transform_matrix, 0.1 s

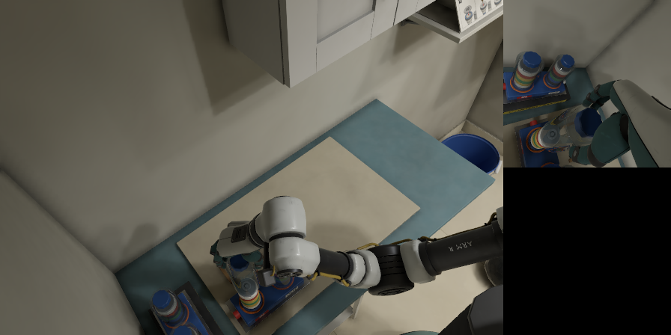R 565 -332 1160, 0 -1 -100, 93 -38 0, 60, tips 15 9 125, 24 85 126, 7 84 125, -10 43 56, -22 42 51. Base. Camera 524 27 1965, -4 -60 -80, -97 21 -12
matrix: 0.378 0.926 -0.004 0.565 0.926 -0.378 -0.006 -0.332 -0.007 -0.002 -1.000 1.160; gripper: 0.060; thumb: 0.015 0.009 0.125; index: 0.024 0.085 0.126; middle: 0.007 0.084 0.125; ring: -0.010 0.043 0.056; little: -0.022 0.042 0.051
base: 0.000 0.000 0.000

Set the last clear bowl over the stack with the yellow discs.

matrix: 0.371 0.929 -0.001 0.566 0.929 -0.371 -0.004 -0.330 -0.004 0.000 -1.000 1.153; gripper: 0.046; thumb: 0.015 0.027 0.123; index: 0.024 0.076 0.125; middle: 0.007 0.075 0.124; ring: -0.010 0.042 0.056; little: -0.021 0.041 0.051
